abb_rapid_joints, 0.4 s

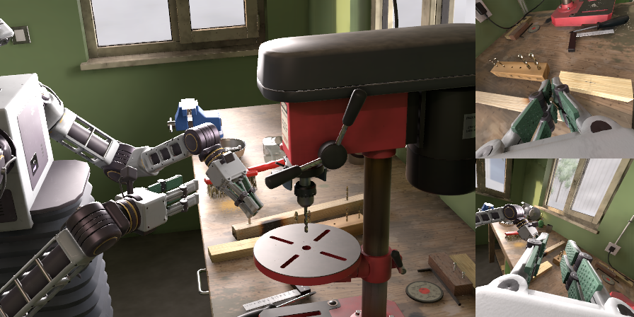R joints -14 29 38 133 -79 64 -40, 470 -329 251, 70 71 -8, 71 -70 0, 34. L joints 40 13 -44 98 40 -67 -1, 637 -104 83, 47 -61 -64, -80 -61 -1, 4. Torso joints 331. Camera 484 -1432 752, 9 92 -37, 99 -12 -6
T_ROB_R: MoveAbsJ [-14.5,29.0,38.3,133.5,-78.5,64.5,-40.3], vmax, fine, tool0;
T_ROB_R: g_MoveTo 34.0;
T_ROB_L: MoveAbsJ [40.4,13.0,-44.0,98.3,40.1,-66.7,-1.1], vmax, fine, tool0;
T_ROB_L: g_MoveTo 3.5;
Set_torso [330.5];

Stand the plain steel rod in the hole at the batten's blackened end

T_ROB_L: MoveAbsJ [40.4,12.9,-44.1,98.1,40.1,-66.7,-1.1], vmax, fine, tool0;
T_ROB_L: g_MoveTo 0.0;
